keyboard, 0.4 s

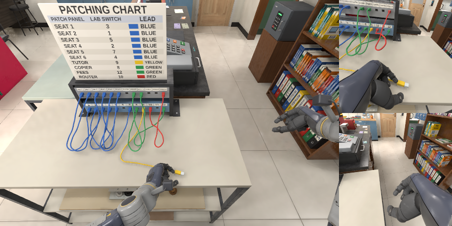R 366 432 346, -45 85 28, 53 0 85, 15, tips 15 26 124, 15 68 126, 6 43 74, -10 40 66, -21 39 60. L 16 628 249, 63 75 19, 29 0 -96, 15, tips 15 -25 124, 15 -68 126, 7 -43 74, -10 -40 66, -21 -39 59. Base. Head 0 47. Camera 1493, 0 73 68, 100 0 0

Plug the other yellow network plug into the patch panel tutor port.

L> a2 f3 w14 e16 l1 x1
